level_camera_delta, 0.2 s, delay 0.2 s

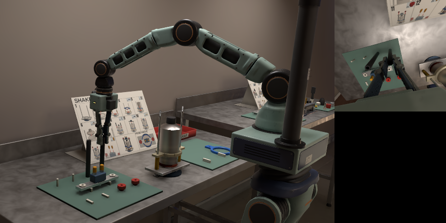R -223 478 1552, 0 100 0, 64 0 77, 17. Base. Camera 619, 1 22 98, 100 -7 0

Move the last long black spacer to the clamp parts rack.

R500501500500500500517 B500500500
